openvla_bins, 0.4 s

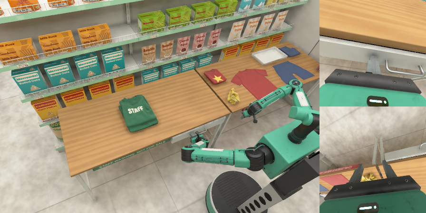R 744 89 1769, 2 38 93, -96 26 -9, 59. L 291 260 1895, -39 -27 88, 90 -31 30, 0. Base. Camera 2359, 4 -63 -77

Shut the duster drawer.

128 128 128 128 128 128 137 124 124 132 129 129 128 0 128 128 128
